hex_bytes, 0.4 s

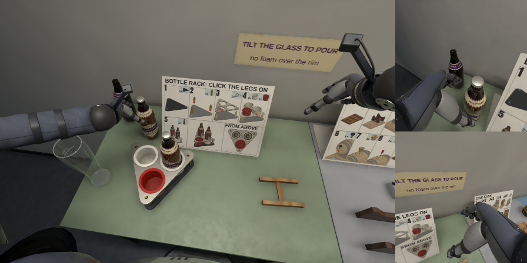R 321 365 362, -29 90 31, 74 0 67, 89, tips 15 -6 125, 21 97 127, 4 100 126, -12 100 121, -27 97 106. L -241 561 488, 40 85 34, 66 0 -75, 91, tips 15 6 124, 21 -100 126, 4 -100 125, -12 -100 122, -28 -101 104. Base. Head 9 54. Camera 1599, 0 81 58, 100 0 0

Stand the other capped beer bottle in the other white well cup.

80080080080080080012580080080080080080080080080080080080080080080081B811AA380A81080A0EF800800800800800800800800800800800800800800800800800800800800
